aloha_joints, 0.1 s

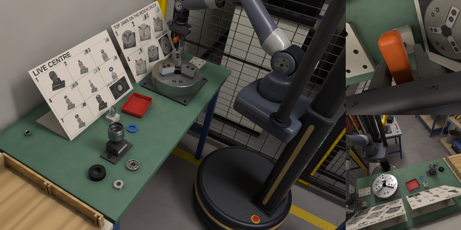R joints -3 62 53 0 65 -104, 661 32 93, 0 0 -100, 96 29 0, 33. Torso joints 529. Base. Camera -291 1123 863, 47 -57 -67, -70 -71 11
[-0.052, 1.074, 0.921, 0.001, 1.140, -1.809, 0.30, 0.529, 0.000, 0.000, 0.000]

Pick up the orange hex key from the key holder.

[-0.052, 1.076, 0.919, 0.001, 1.142, -1.809, 0.00, 0.529, 0.000, 0.000, 0.000]
